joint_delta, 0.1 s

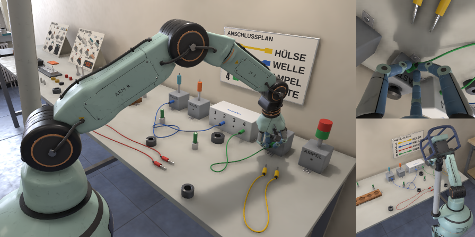R joints 2 46 70 9 41 -129, 677 8 54, 27 10 -96, -52 85 -6, 14, tips 0 -18 146, 9 9 144, -11 9 145. Torso joints 280. Base. Camera 26 -573 574, 38 80 -46, 91 -42 0

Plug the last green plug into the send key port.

R503479520502502495520t500495501i516505504m490503502
